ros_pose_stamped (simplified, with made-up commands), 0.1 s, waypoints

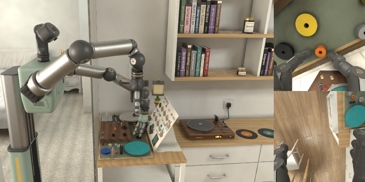R 571 -199 453, 0 0 -100, 0 100 0, 126, tips 0 -75 145, 23 74 147, 0 74 147, -23 74 147. L 648 327 28, -2 -4 -100, 52 85 -5, 31, tips 0 27 145, 23 -101 130, 0 -22 147, -23 -95 136. Base. Camera 519 -1475 954, 4 95 -32, 100 -3 2
right_pose: {position: {x: 0.5708, y: -0.1995, z: 0.4528}, orientation: {x: 0.000, y: -1.000, z: 0.000, w: 0.001}}
right_gripper: {position: 0.1261}
right_thumb: {thumb_x: 0.0000, thumb_y: -0.0753, thumb_z: 0.1451}
right_index: {index_x: 0.0230, index_y: 0.0736, index_z: 0.1467}
right_middle: {middle_x: 0.0000, middle_y: 0.0736, middle_z: 0.1467}
right_ring: {ring_x: -0.0230, ring_y: 0.0736, ring_z: 0.1467}
left_pose: {position: {x: 0.6478, y: 0.3273, z: 0.0280}, orientation: {x: -0.272, y: -0.962, z: 0.022, w: 0.006}}
left_gripper: {position: 0.0315}
left_thumb: {thumb_x: 0.0000, thumb_y: 0.0275, thumb_z: 0.1448}
left_index: {index_x: 0.0230, index_y: -0.1013, index_z: 0.1303}
left_middle: {middle_x: 0.0000, middle_y: -0.0217, middle_z: 0.1467}
left_ring: {ring_x: -0.0230, ring_y: -0.0950, ring_z: 0.1357}
base: {forward: 0.0000, left: 0.0000, turn_left: 0.000}

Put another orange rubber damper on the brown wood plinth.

right_pose: {position: {x: 0.5712, y: -0.1989, z: 0.4519}, orientation: {x: 0.000, y: -1.000, z: 0.000, w: 0.001}}
left_pose: {position: {x: 0.6471, y: 0.3294, z: 0.0284}, orientation: {x: -0.272, y: -0.962, z: 0.025, w: 0.007}}
left_gripper: {position: 0.0331}
left_thumb: {thumb_x: 0.0000, thumb_y: 0.0279, thumb_z: 0.1452}
left_index: {index_x: 0.0230, index_y: -0.1014, index_z: 0.1304}
left_middle: {middle_x: 0.0000, middle_y: -0.0218, middle_z: 0.1466}
left_ring: {ring_x: -0.0230, ring_y: -0.1004, ring_z: 0.1306}
base: {forward: -0.0001, left: 0.0000, turn_left: 0.000}
